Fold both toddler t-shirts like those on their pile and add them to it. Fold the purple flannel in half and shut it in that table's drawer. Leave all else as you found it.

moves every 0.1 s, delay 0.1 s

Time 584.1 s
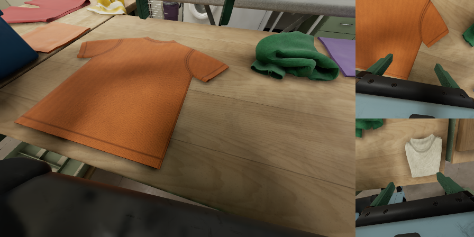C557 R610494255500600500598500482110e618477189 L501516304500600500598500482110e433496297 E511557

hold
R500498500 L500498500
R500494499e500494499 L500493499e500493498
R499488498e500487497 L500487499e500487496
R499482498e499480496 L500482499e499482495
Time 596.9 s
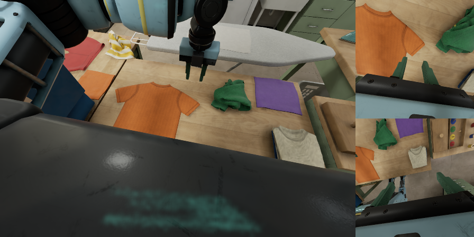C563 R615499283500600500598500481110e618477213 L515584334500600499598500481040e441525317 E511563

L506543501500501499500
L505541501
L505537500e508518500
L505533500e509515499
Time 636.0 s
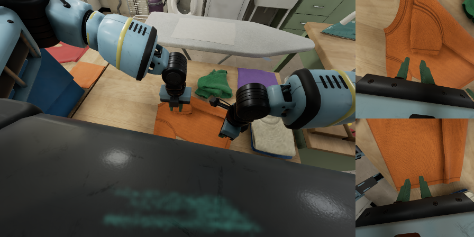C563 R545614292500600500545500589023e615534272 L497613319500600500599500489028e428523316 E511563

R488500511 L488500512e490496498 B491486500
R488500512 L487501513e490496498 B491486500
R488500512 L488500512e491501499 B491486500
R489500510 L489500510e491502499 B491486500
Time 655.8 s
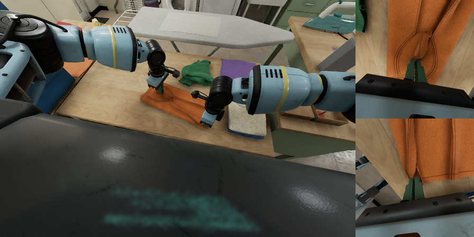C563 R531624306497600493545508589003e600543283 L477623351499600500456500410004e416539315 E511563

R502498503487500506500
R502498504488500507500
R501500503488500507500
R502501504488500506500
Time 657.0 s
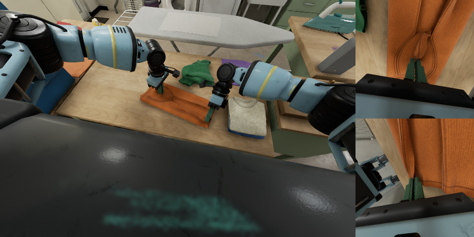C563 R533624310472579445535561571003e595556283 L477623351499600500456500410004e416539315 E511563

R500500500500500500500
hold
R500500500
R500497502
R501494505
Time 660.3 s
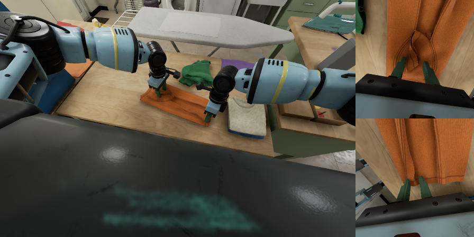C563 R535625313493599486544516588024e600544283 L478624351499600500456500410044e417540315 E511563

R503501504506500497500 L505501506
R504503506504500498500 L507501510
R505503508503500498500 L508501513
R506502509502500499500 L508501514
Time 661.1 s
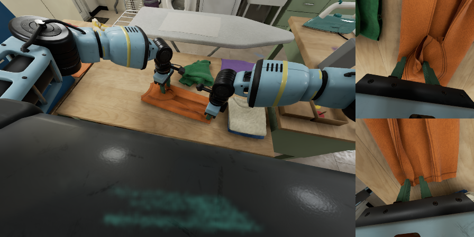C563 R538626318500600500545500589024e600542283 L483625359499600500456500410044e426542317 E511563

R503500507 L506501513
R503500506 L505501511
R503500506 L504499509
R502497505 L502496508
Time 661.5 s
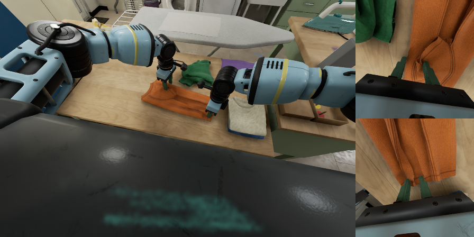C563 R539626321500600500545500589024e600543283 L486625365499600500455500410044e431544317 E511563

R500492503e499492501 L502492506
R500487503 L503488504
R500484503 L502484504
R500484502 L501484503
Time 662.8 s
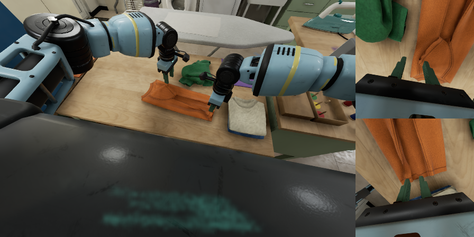C563 R540617324500600500545500589024e600538283 L487617368499600500455500410044e433541318 E511563

R500501492 L500501492e494494500 B509502500
R500501489 L500500490 B510503500
R501500487 L501500487 B512503500
R501499486 L500499486 B514503500
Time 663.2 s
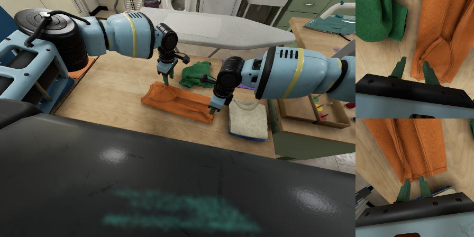C563 R540617319500600500545500589024e602537282 L487617364499600500456500410044e431539317 E511563

R501500485 L500501485 B515503500
R501501485e506495496 L501501485 B515504500
R500500486 L501500485 B514504500
R499499487 L500500486 B513503500
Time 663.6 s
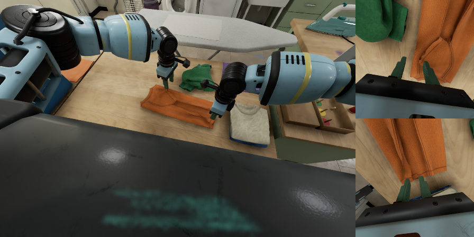C563 R540617313500600500545500589024e605536280 L487616358499600501456500410044e427537317 E511563

R500500487 L500500487 B512503500
R501500489 L501500489 B510503500
R501500491 L501500491 B508502500
R500500493 L500500494 B506501500
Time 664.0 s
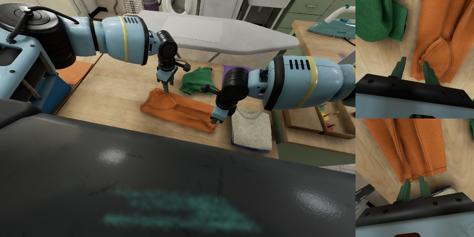C563 R540617308500600500545500589024e606536279 L488617352499600500456500410044e424537317 E511563

R500500495 L500499496 B504501500
hold
hold
hold
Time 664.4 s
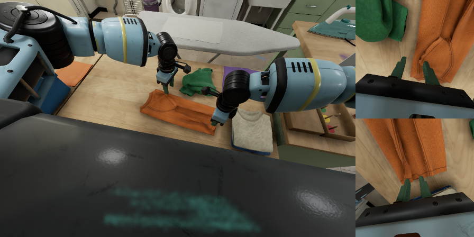C563 R540617306500600500545500589024e607536278 L488616351499600500456500410044e424536317 E511563

hold
hold
R500500500500504500516 L503500499500504500496
R500500499501508500500 L506499497500508500500
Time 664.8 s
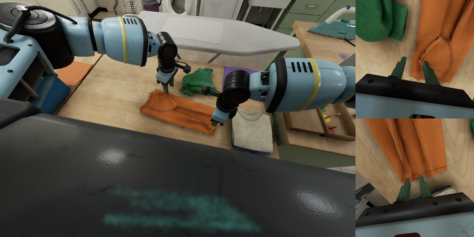C563 R540617306500600500545500589024e607536278 L488616351499600500456500410044e424536317 E511563

R499500498501511501500 L509499495500510500500
R498500498501513501500 L511499494500511500500
R498500498501514500500 L513499494500513500500
R499500497501515500500 L514500494500514500500
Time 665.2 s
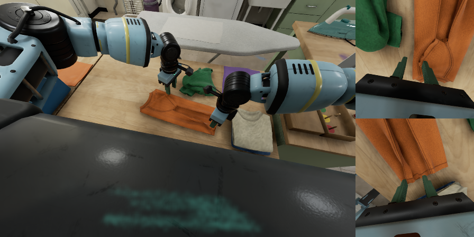C563 R540617305499600501558500581040e608537278 L491616349499600500443500418040e426537317 E511563

R498500497501516501500 L515500493500514500500
R498500497501517501500 L517500492500516500500
R498500497501518501500e500499500 L518500491500516500500e515499501
R498500497501518501500 L519500491500516500500e516499501
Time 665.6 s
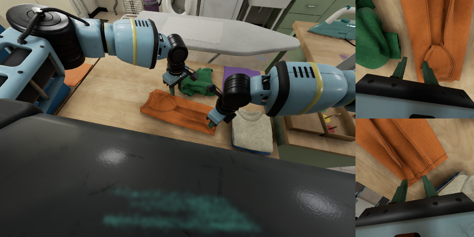C563 R539617304499600503576499565040e608538278 L498616346500600501426500432040e431537317 E511563

R497500497501518501500 L520499491500517500500e516500500
R497500497501518501500 L521500491500517500500e518502500
R498500497501518501500 L521499491500516500500e517500499
R498501497501518501500 L521500490499516500500
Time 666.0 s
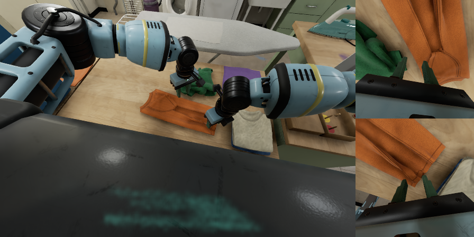C563 R538617303499600505591499542040e608538278 L507616342500600501412500453040e438537318 E511563

R498501498502517500500 L522499491500516500500
R498502497501516500500 L522501491500515500500
R498501497501515500500 L523500491500515500500
R498501497502515500500 L524501489499517500500
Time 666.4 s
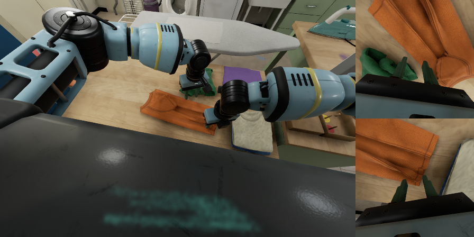C563 R537618301500600507599499517040e608539278 L516616338499600500403499475040e446539317 E511563

R498502496502515500500 L527504489499518500500
R498503497501515500500 L530505488499518499500e529505494
R497503497501515500500 L531505488499518500500
R497503497502515500500e496502503 L530505489499517500500
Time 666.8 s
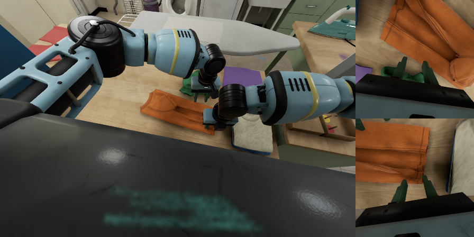C563 R536618300502600509600499493040e607541278 L528617333499600499400499502040e457541315 E511563

R497504497502514500500 L529505488499516500500
R498504497501513500500 L528506489499515500500
R499503498501511500500 L524505491500514500500
R499502498501509500500 L518504493500511499500
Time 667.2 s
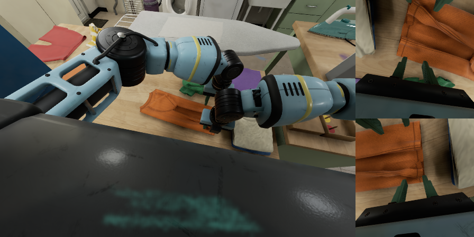C563 R535620298504599511596499472040e606543279 L541619329498600497404499526040e470545310 E511563

R499501499501506500500 L510502496500506499500
hold
hold
R500502500499499500504 L500502500500500500504
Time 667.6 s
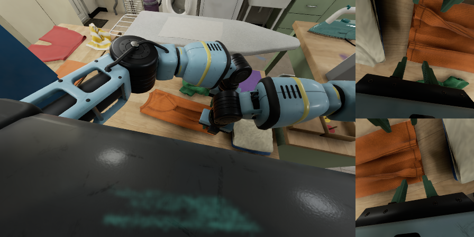C563 R535620298505599512593500463040e605544279 L546620327499600497407500536040e475546307 E511563

R500504500 L500504500
R499506500499500500500 L499506500
R499507500 L498506501
R499508500499500501500 L498507501501500500500
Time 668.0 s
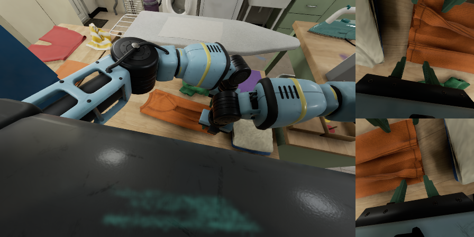C563 R534622298505599510593499464044e605545280 L546622327499600497407500536044e475547307 E511563

R499508501 L499508500
R499507501499500500500 L499509500
R498507500499500500500 L499508500
R498507500 L498507500501500499500
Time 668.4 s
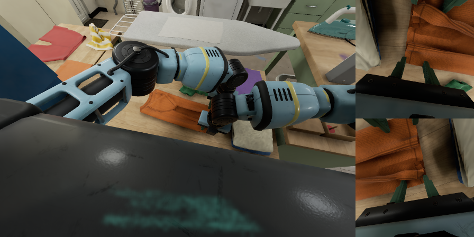C563 R534625298504600509593500464044e604547280 L545625327499600498407500536044e475549307 E511563

R499505501499500501500 L499506500
R500503501
R501502500
hold
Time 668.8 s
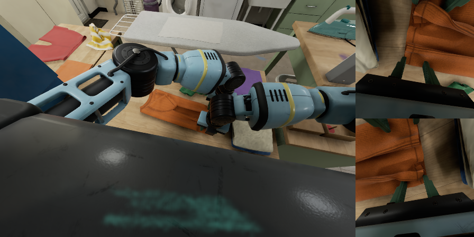C563 R533627299503600508593500464044e604549280 L545627327500600499407500536044e474550307 E511563

hold
R501502500500500499497 L499503501500500501497
Le502498499
L500503500500500500497
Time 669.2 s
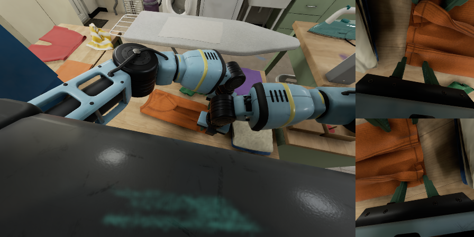C563 R533627298503600509593500464041e604549280 L545627327499600499407500536041e474550307 E511563

R501502500499500500497
L499503500500500500497
R501502500500500499497
Re499498501 L500503500499500501497
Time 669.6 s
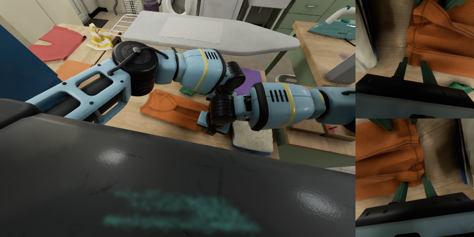C563 R533627298503600508593500464035e604549280 L545627327500600499407500536036e474549307 E511563

R501502500499500500497
L500503500500500500497
R502502500499501499497
L499503500500500500497
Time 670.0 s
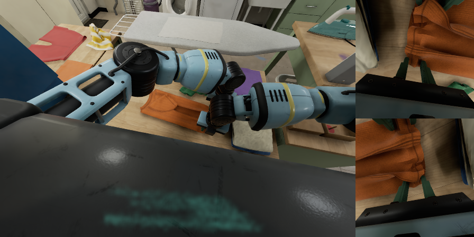C563 R533627299503600508593500464030e604548280 L545627327500600499407500536031e475550307 E511563

R501502500500500499497
R501502500500500500500 L500503500500500501497
R502502500499500500497
L499503500500500500497
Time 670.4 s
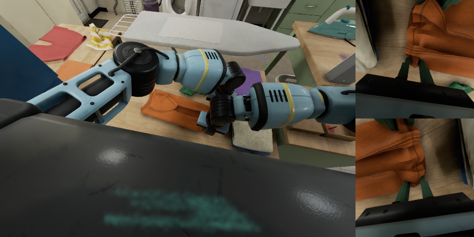C563 R533627299503600509593500464025e604548280 L545627327499600499407500536025e475550307 E511563

R501502500500500499497
L499503500500500500497
R501502500499500500497
L500503500500500501497
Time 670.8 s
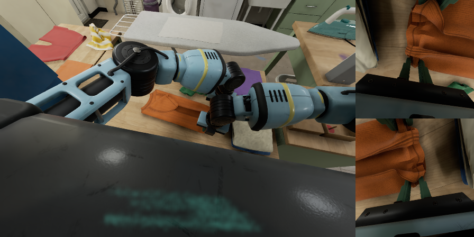C563 R533627299503600509593500464022e604548280 L545627327500600499407500536021e474549307 E511563

R502502500500501499497
R501502500500500499500 L500503500499500500497
R501502500499500500497
L499503500500500500497
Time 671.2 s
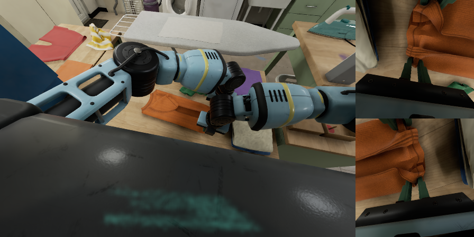C563 R533627299503600508593500464014e604548280 L545627327500600499407500536016e475550307 E511563

R502502499500500500497
R501502500500500499500 L500503500500500500497
R501502500500500499497
L500503500500500500497
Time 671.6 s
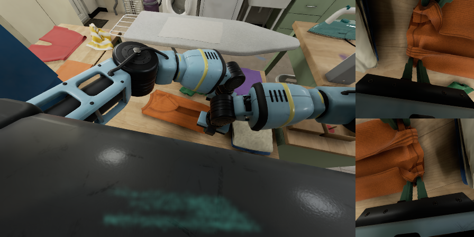C563 R533627299503600509593500464010e604549280 L545627327500600499407500536012e474550307 E511563

R502502500499500500497
hold
R501502500
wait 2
R504496499500501496497 L502497498498500498497
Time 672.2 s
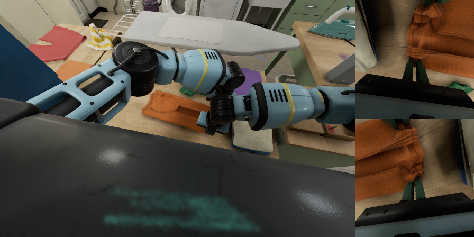C563 R533627299503600508593500464006e604549280 L545627327500600499407500536010e474549307 E511563

R507490497501500493500 L505490497497500495500
R508485497502500491500 L508485497496500493497
R509483496502500490500e491483507 L510482496496501493500
R509483496501499490500 L511482496496501493500
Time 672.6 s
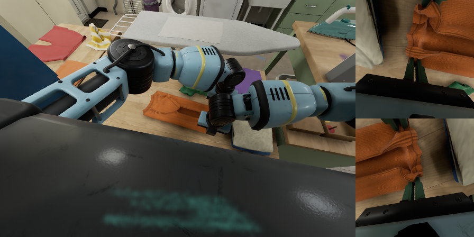C563 R536623297512599510593493464005e602545281 L546623326506600495407507536006e472548309 E511563

R510484496500499491504 L511483495495500492500
R511484496500500491500 L511484495495500492500
R512484495500500491500 L511485495496500493500
R512484495500499491500 L512486495496500493500
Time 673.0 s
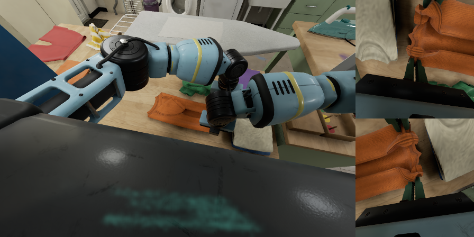C563 R540617296523597511592482465005e599539283 L551617324516598490408518536006e469547310 E511563

R512485495500499491500 L513486496496501493500
R511486496500499491500 L513486496496501493504e501497500
R512487495500499492500 L513487494496500493500
R514487494500499492500 L513486494496500494500
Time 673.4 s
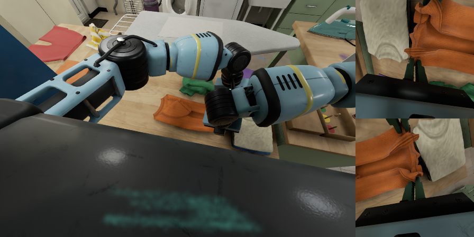C563 R545609294537592512588468466005e598534284 L557610322527595483412531535006e469547310 E511563

R516487494499500493500 L514486494496500494500
R515486494499500493500 L514486494497501494500
R514486495500499493500e502486498 L514487494497501494500
R513489495500499494500e500484498 L513488495497500495500
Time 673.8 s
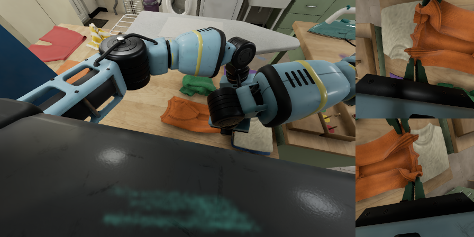C563 R552603291547587512585459467005e599530283 L562603320535591478415541533006e470546310 E511563

R511492496499499495500e497485499 L510491496498500496500
R506495498 L506495497
R502498499500500499500
hold
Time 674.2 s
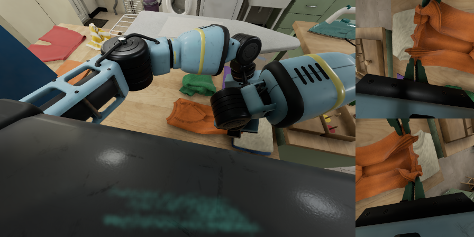C563 R556599289553584512582453468005e599523282 L567599318540588475417546532006e471546309 E511563

L500501500
hold
hold
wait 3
Re501507500
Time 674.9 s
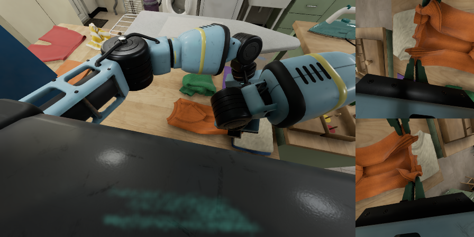C563 R556599289553584513582453468005e599523282 L567599318540588475418546532006e471546309 E511563

Re506515499
Re505518499
R504500498500500499500 L505500498499500499500
R513500493499500497500e506498496 L513501494499500497500
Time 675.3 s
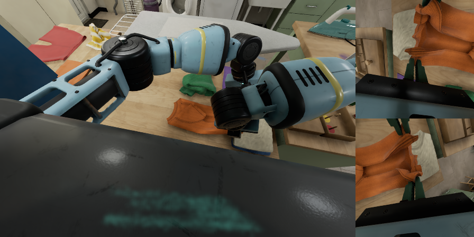C563 R556599290553584513582453468005e600528282 L567599318540588475418546532006e471546309 E511563

R514499493499500497500e503489496 L514500493499500497500
R505499497499500497500 L505499497499500497500
R492497501499500497500 L493497501
R482496504 L483496505499500498500
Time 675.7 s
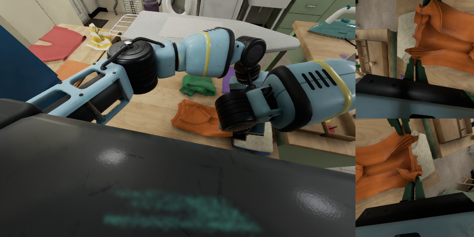C563 R560599287555582512581450468005e601526281 L571599316543587474419549532006e474548308 E512563

R477496506499500499500 L478496506499500498500e475498511
R477497507499500498500 L477497506499500498500e473498511
R478498506499500498500 L478498506499500498500e474500509
R480500506499500499500 L479500506
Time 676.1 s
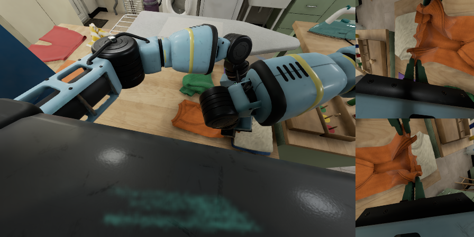C563 R551598290558581511579447469005e592527286 L563598318546585473421553531006e464547312 E511563

R481500506500500499500 L480499506499500499500
R481501506500500499500 L480501505499500498500
R481501506499500498500 L480501506
R482501506 L481500507
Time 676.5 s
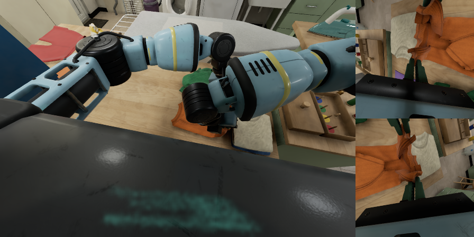C563 R543598292560580510578445469005e583528290 L554598321548583472422555530006e453549315 E511563

R482502506500500499500 L482501507499501499500
R483503506500500499500 L482503506
R482505506 L481506506499500498500e480502502
R482507507499499499500 L482507506e481502502
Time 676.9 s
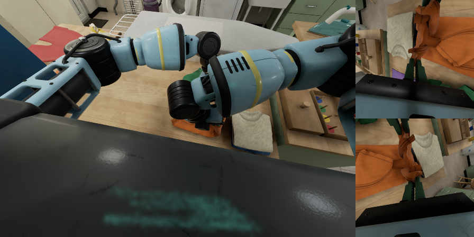C563 R535599295562578509577443470005e574530292 L545598323549582471423556530006e445550316 E511563

R482509507 L483508506
R483509506500500499500 L483510506500500499500
R483509506500500499500 L483509506
R483510506500500498500e479506501 L484510506499500499500
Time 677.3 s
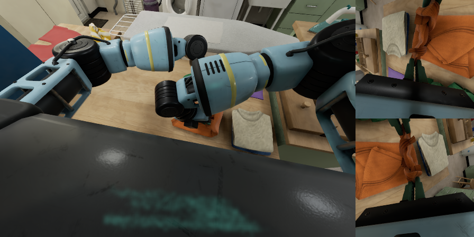C563 R527602298563577509576442471005e565533293 L538601326551581471424558530006e437552316 E511563

R485510506e480505500 L485511506499500499500
R487512506500500499500 L485512505499500499500
R488513505499500499500 L486513504499500499500
R487514505 L487515505500500498500
